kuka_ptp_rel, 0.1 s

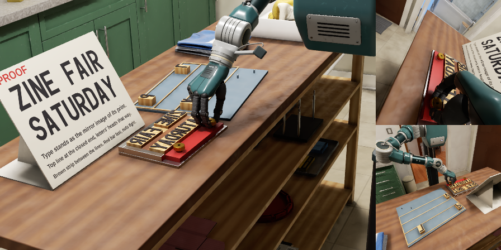R joints 75 47 -113 124 49 -34 19, 359 -7 36, -1 0 -100, 29 96 0, 18, tips 15 31 124, 23 63 125, 6 63 125, -10 44 56, -22 42 50. Torso joints 783. Base. Camera -291 1236 664, 45 -79 -41, -88 -48 -5

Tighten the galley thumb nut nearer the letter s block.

GRIP(18.3)
SET_thumb({thumb_x -0.5, thumb_y -4.8, thumb_z 1.0})
SET_index({index_x 0.5, index_y 2.7, index_z 0.4})
SET_middle({middle_x 0.0, middle_y 2.2, middle_z 0.5})
